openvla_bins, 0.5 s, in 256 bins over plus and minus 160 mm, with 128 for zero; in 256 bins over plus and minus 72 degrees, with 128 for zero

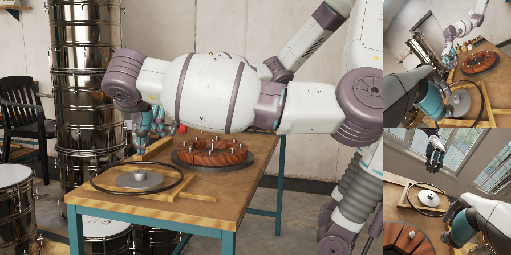R -82 11 1236, -10 98 15, -75 3 -66, 24, tips 21 36 153, 34 80 154, 9 80 154. L -127 38 936, -4 88 48, 12 48 -87, 24, tips 22 -34 154, 33 -78 155, 9 -79 155. Camera 390, 1 -98 -22

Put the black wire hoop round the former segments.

109 132 114 116 97 131 52 128 128 128 128 128 128 128 128 128 116 153 118 136 135 130 37 128 127 128 128 128 128 128 128 128
